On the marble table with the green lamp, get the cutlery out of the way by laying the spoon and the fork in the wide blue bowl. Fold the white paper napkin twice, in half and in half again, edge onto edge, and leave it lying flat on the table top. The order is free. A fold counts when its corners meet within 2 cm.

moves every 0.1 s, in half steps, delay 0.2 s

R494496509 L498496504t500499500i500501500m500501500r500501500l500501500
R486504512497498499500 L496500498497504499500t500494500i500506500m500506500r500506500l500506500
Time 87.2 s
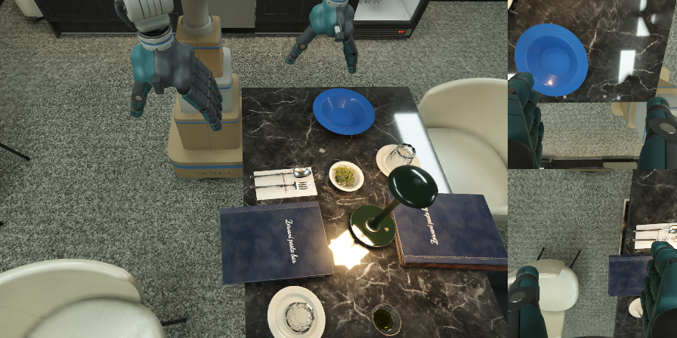C559 R455635371499600501600500503156t500404681i543593684m514593684r486593684l457593684e418583444 L554656445500600499400500498156t500597680i543407683m514407683r486407683l457407683e584613520

R473514514494494499500 L490506490496508498500t500488500i500512500m500512500r500512500l500512500
R456530518493488500500 L484514480493516497500t500489500i500512500m500512500r500512500l500512500
R440542522491484501500 L478522469489522495500t500490500i500511500m500511500r500511500l500511500
R429552527489482502500 L475528461487526495500t500490499i500511500m500511500r500511500l500511500
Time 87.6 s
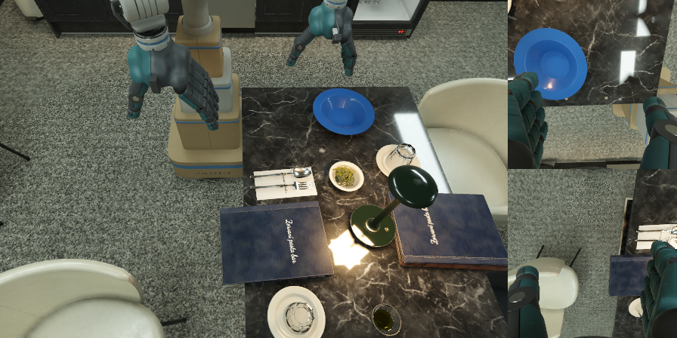C559 R452637372500600498600500506156t500404681i543593684m514593684r486593684l457593684e416591445 L553658443500600497400500503147t500589681i543416684m514416684r486416684l457416684e583615519

R420558531487478502500 L472532456487530495500t500490500i500511500m500511500r500511500l500511500
R415562532487476502500 L471536452484534494500t500490500i500511500m500511500r500511500l500511500
R412566531488476504500 L470536450484534494500t500490500i500511500m500511500r500511500l500511500
R412566531488478504500 L470534450484534494500t500490500i500511500m500511500r500511500l500511500
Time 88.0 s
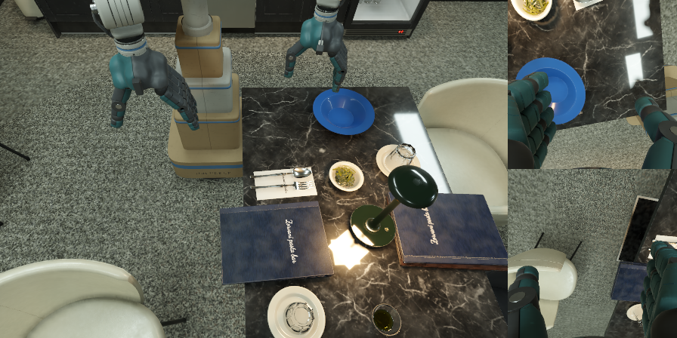C559 R437649378501599488598501521156t500404681i543593684m514593684r486593684l457593684e408616453 L548665434502599488403504524122t500577681i543429684m514429684r486429684l457429684e573629515

R412566531487478502500 L469530448484534494500t500490500i500511500m500511500r500511500l500511500
R416566536485476503500 L468524447487534495500t500490500i500511500m500511500r500511500l500511500
R420564543485476503500 L465518446495534493500t500490500i500511500m500511500r500511500l500511500
R426564551488474504500 L465516446504536492500t500490500i500511500m500511500r500511500l500511500
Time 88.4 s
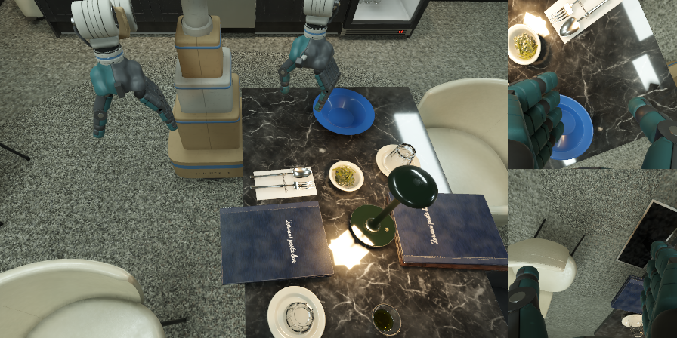C559 R418664384503598478593505537156t500404681i543593684m514593684r486593684l457593684e398636467 L541673422500597477413511547099t500567681i543442684m514442684r486442684l457442684e561640512

R434562560495470503500 L464512445508536494500t500490500i500512500m500512500r500512500l500512500
R443560569501466504500 L462508446508536494500t500490500i500512500m500512500r500512500l500512500
R451556577502464503500 L462504446507536493500t500489500i500512500m500512500r500512500l500512500
R456554584502462503500 L462504446509534492500t500489499i500513499m500513499r500513499l500513499
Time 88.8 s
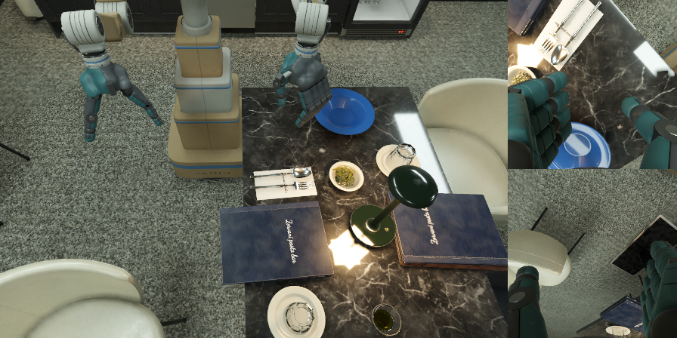C559 R403678396507596472582510556156t500404681i543593684m514593684r486593684l457593684e388651484 L534677410498598481429512569075t500557681i543456684m514456684r486456684l457456684e547645500

R461550588503464505500 L462504446509534492500t500489499i500513499m500513499r500513499l500513499
R465548590505464504500 L461502444508536494500t500488500i500513500m500513500r500513500l500513500
R473542591506464501500 L462502446508536494500t500488500i500505500m500505500r500505500l500505500
R480536591507464500500 L462504446507536493500t500488500i500504500m500504500r500504500l500504500
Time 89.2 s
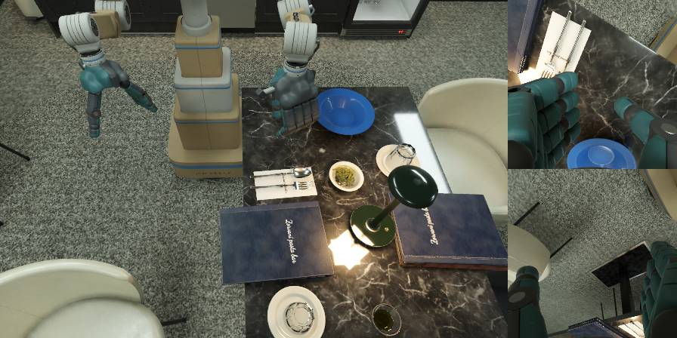C559 R395689414511596476563512577156t500404681i543593684m514593684r486593684l457593684e380659503 L526678398499599489451509587048t500546680i543471683m514471683r486471683l457471683e534643485

R488530591510464498500 L462504446507536493500t500487500i500502500m500502500r500502500l500502500
R492524591512464496500 L462504446505534494500t500488500
R495520588510466498500 L464504447507532495500t500496499i500503500m500503500r500503500l500503500
R497518577510472498500 L471502454507530495500t500498500i500501500m500501500r500501500l500501500
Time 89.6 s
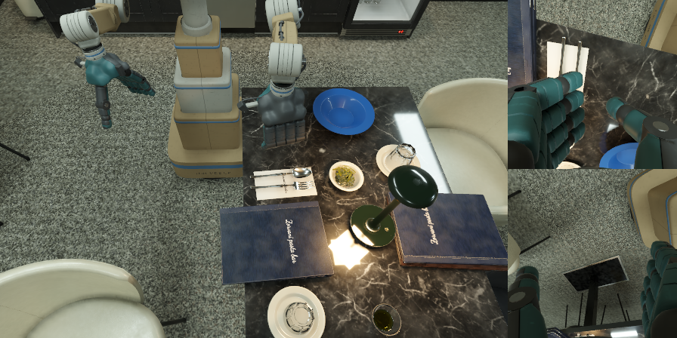C559 R391697434517597485539507592156t500404681i543593684m514593684r486593684l457593684e374662519 L517680386502600496477504597030t500533681i543477683m514477683r486477683l457477683e523636471

R498514557509480499500 L479500466502522496500t500498500
R501506536506486498500 L486498480501512497500t500492498i500502499m500502499r500502499l500502499
R503500518 L495498493t500496500i500499500m500499500r500499500l500499500
R501498504 Lt500497499i500501500m500501500r500501500l500501500
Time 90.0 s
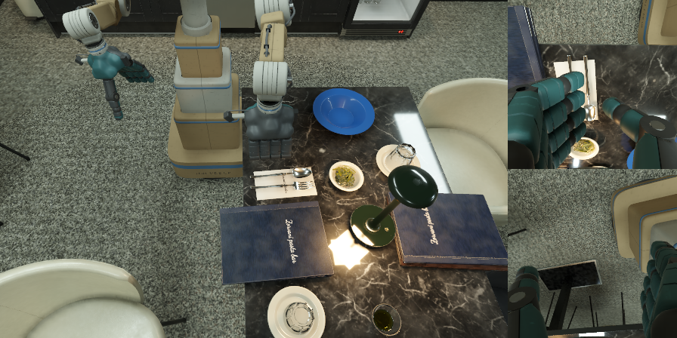C559 R391701449520598495520501598156t500404681i543593684m514593684r486593684l457593684e373663530 L511682377505600501497499600024t500529680i543478683m514478683r486478683l457478683e515626460

L502496503497500499500t500500501i500499500m500499500r500499500l500499500
hold
Li500499500m500499500r500499500l500499500
hold
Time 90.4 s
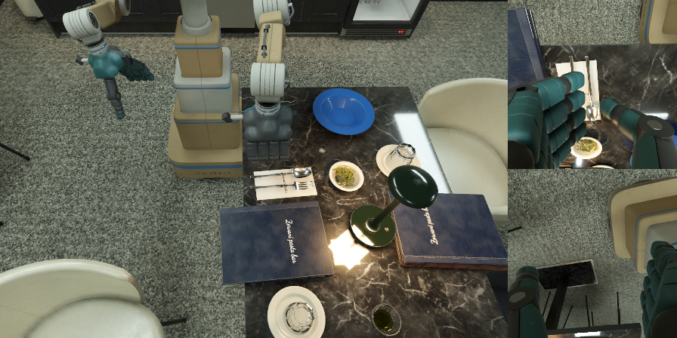C559 R391701450521598496519500598156t500404681i543593684m514593684r486593684l457593684e372663531 L511681376506600500498500600021t500525680i543479683m514479683r486479683l457479683e514625459

hold
R499496503
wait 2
L499498503
R501504502e502508492 L499504503e497498492
R501518502e502522492 L499518503e497514492
R499536503e502536492 L501536504e498528494
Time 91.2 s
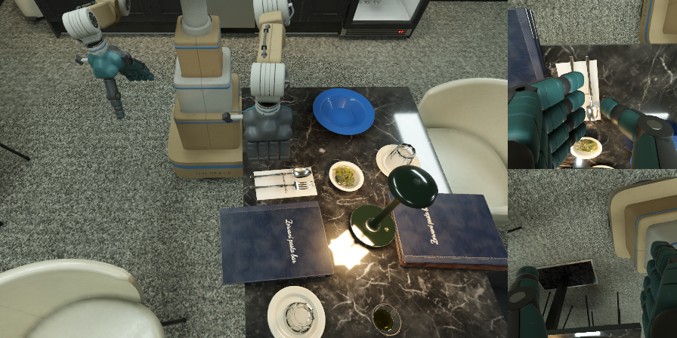C559 R391701450521598496519500598156t500404681i543593684m514593684r486593684l457593684e372663531 L511682376506600500498500600021t500526681i543478683m514478683r486478683l457478683e514625459

R499546503e504542495 L501548504e498534494
R501546502e504542495 L499546503e498534494
R501542502e503540493 L499540503e498534494
R499538503e500540493 L499536503e500534493
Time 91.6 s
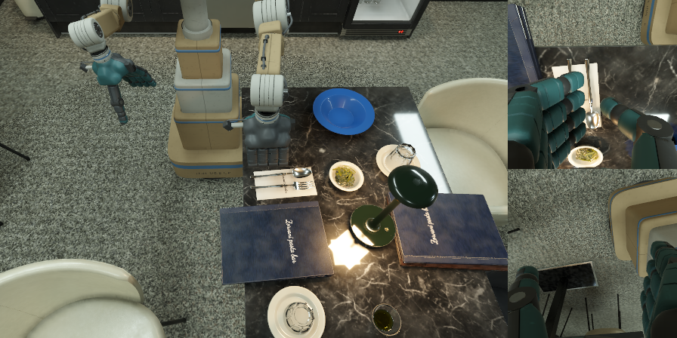C559 R391710450521598496519500598156t500404681i543593684m514593684r486593684l457593684e373669531 L511691376506600500498500600021t500526681i543478683m514478683r486478683l457478683e514632459

R499530503e498540490 L501530504e500534493
R499516503e495534486 L501516504e502526492
hold
hold
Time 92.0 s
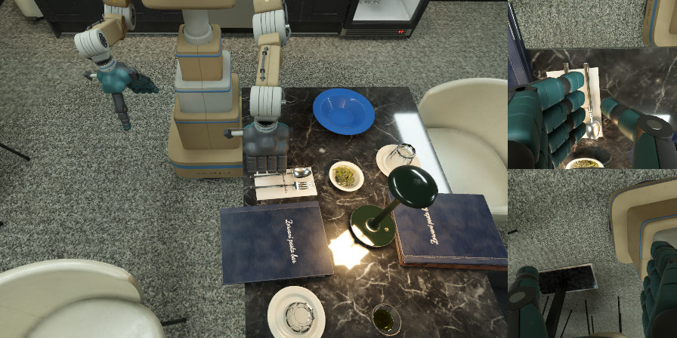C559 R391718450521598496519500598156t500404681i543593684m514593684r486593684l457593684e373678532 L511699376506600500498500600021t500526681i543478683m514478683r486478683l457478683e514641459

hold
hold
L499498503
L504502502501500502500
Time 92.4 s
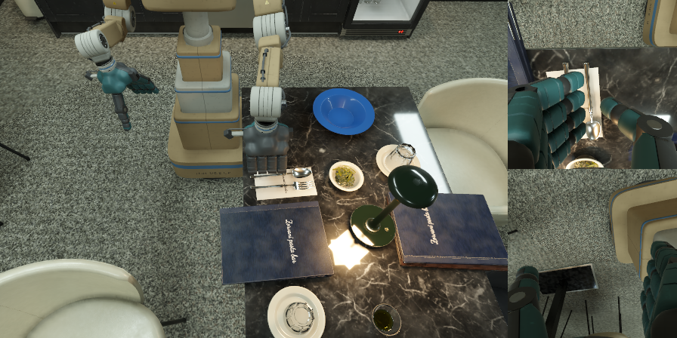C559 R391718450521598496519500598156t500404681i543593684m514593684r486593684l457593684e372680531 L511699376506600500498500600021t500526681i543478683m514478683r486478683l457478683e514643459

L513510501502498503500
L523522498503496505500
L533534499506494505500
L535538498507494507500
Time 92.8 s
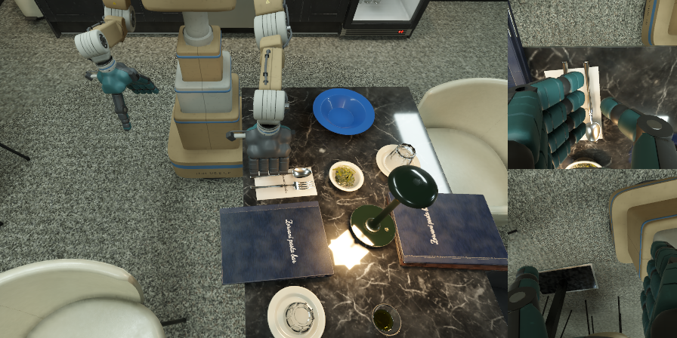C559 R391719450521598496519500598156t500404681i543593684m514593684r486593684l457593684e372680531 L513701376504600502497498600021t500526681i543478683m514478683r486478683l457478683e515642458

L529534500505494507500
L516526501
L506522505
L501518504
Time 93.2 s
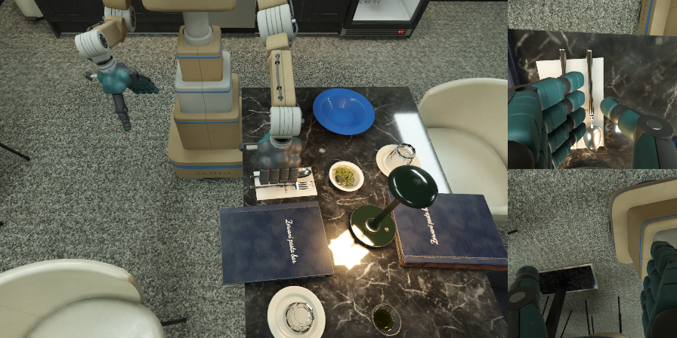C559 R391719450521598496519500598156t500404681i543593684m514593684r486593684l457593684e372680531 L519710374499600508492492599021t500526681i543478683m514478683r486478683l457478683e517634453

L499520506500500500500
L499512506
R500498500
Lr500499501l500499501
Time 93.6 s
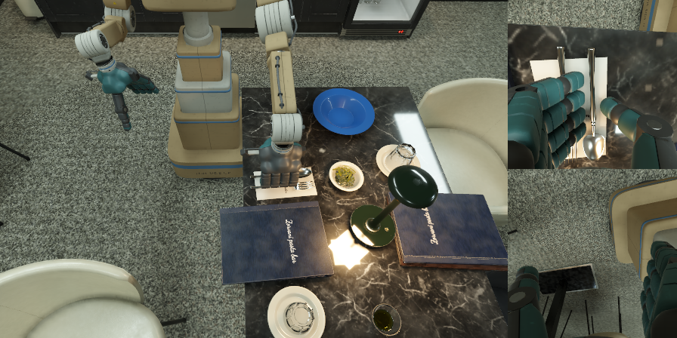C559 R391718450521598496519500598156t500404681i543593684m514593684r486593684l457593684e372680531 L520715374499600507492493599021t500526681i543478683m514478683r486478683l457478683e516630450

Li500499501m500499501
hold
L492500513i500498501m500498501r500498501l500498501
L481500518
L467502523500502500500
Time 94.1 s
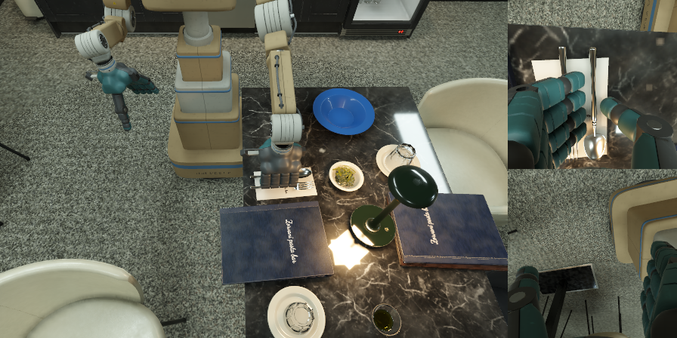C559 R391719450521598496519500598156t500404681i543593684m514593684r486593684l457593684e372680531 L520715373499600507492493599020t500526681i543479683m514479683r486479683l457479683e515628450

L455502526i500498501m500498501r500498501l500498501
L449502528
L448502526503502501500
L448502526i500499500m500499500r500499500l500499500
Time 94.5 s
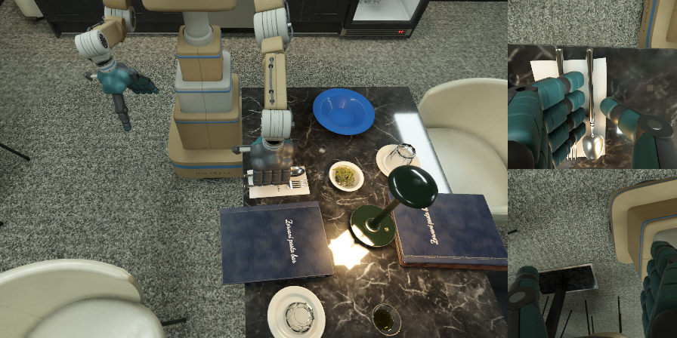C559 R391719450521598496519500598156t500404681i543593684m514593684r486593684l457593684e372680531 L513715376500600506493494600022t500526681i543478684m514478684r486478684l457478684e514638455

L449502525503502501500
L449502525
L448502524503502501500
L453502523i500501500
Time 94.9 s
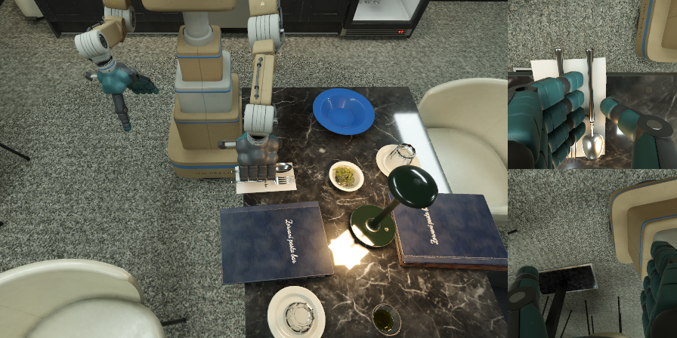C559 R391719450521598496519500598156t500404681i543593684m514593684r486593684l457593684e372680531 L502715380500600506494494600022t500526681i543477684m514477684r486477684l457477684e510645459

L460502520503502501500
L474502515m500500499
L487502509501502502500m500501500r500501500l500501500
hold
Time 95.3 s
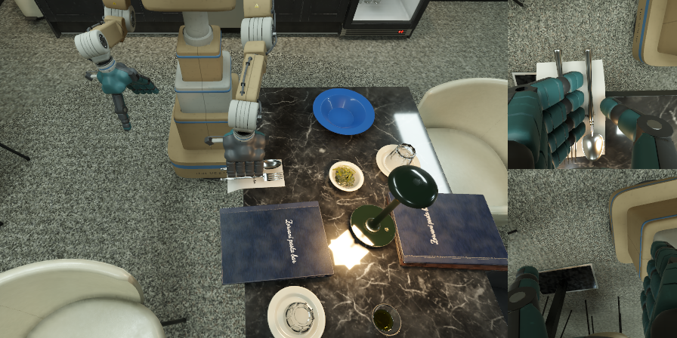C559 R391719450521598496519500598156t500404681i543593684m514593684r486593684l457593684e372680531 L493715384500600506495494600022t500526681i543477684m514477684r486477684l457477684e505648462

hold
hold
Lr500499500l500499500
hold
